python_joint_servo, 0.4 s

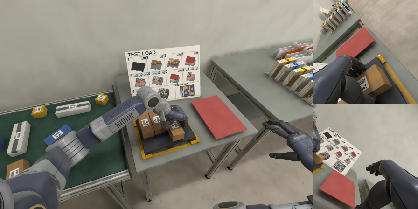R joints 4 20 68 103 67 -105 -71, 431 -359 171, 64 30 -71, 64 30 71, 96, tips 15 -12 123, 21 106 124, 4 106 125, -13 107 122, -28 104 102. L joints 21 52 -67 83 59 -68 -18, 503 -27 84, 0 0 -100, -40 91 0, 50, tips 15 -13 124, 21 -78 125, 4 -78 126, -13 -78 122, -27 -85 110. Torso joints 581. Base. Camera 113 9 643, 68 9 -73, 12 -99 0
right.servo_j([0.063, 0.358, 1.194, 1.805, 1.163, -1.833, -1.246])
right.gripper.move(0.096)
right.move_thumb(0.015, -0.012, 0.123)
right.move_index(0.021, 0.106, 0.124)
right.move_middle(0.004, 0.106, 0.125)
right.move_ring(-0.013, 0.107, 0.122)
right.move_little(-0.028, 0.104, 0.102)
left.servo_j([0.368, 0.906, -1.170, 1.450, 1.035, -1.185, -0.318])
left.gripper.move(0.050)
left.move_thumb(0.015, -0.013, 0.124)
left.move_index(0.021, -0.078, 0.125)
left.move_middle(0.004, -0.078, 0.126)
left.move_ring(-0.013, -0.078, 0.122)
left.move_little(-0.027, -0.085, 0.110)
torso.move(0.581)
base.move(0.000, 0.000, 0.000)

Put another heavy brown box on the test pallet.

left.servo_j([0.385, 0.878, -1.180, 1.436, 1.021, -1.164, -0.341])
left.gripper.move(0.035)
left.move_thumb(0.016, -0.024, 0.123)
left.move_index(0.021, -0.071, 0.125)
left.move_middle(0.004, -0.074, 0.125)
left.move_ring(-0.012, -0.076, 0.122)
left.move_little(-0.027, -0.086, 0.110)
